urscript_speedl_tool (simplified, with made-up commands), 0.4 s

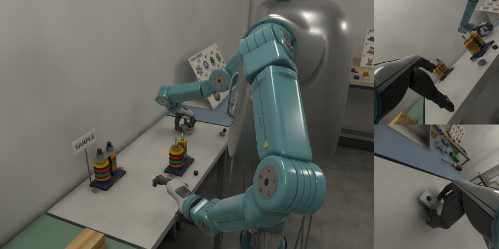R -9 706 1395, -1 100 0, 90 0 44, 16, tips 17 25 107, 18 67 108, 6 45 63. L -57 628 782, -41 77 49, 49 64 -59, 96, tips 15 12 123, 21 -106 124, 4 -106 125. Base. Camera 710, 0 44 90, 100 0 0

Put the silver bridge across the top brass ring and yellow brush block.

right: speedl(in_tool([0.000, 0.001, -0.007, 0.00, 0.00, 0.00]), a=5)
right: rq_move(252)
right: set_thumb([0.000, 0.000, 0.000])
right: set_index([0.000, 0.000, 0.000])
right: set_middle([0.000, 0.000, 0.000])
left: speedl(in_tool([0.000, 0.000, 0.000, 0.00, 0.00, 0.00]), a=5)
left: rq_move(0)
left: set_thumb([0.000, 0.000, 0.000])
left: set_index([0.000, 0.000, 0.000])
left: set_middle([0.000, 0.000, 0.000])
set_base([0.000, 0.000, 0.000])
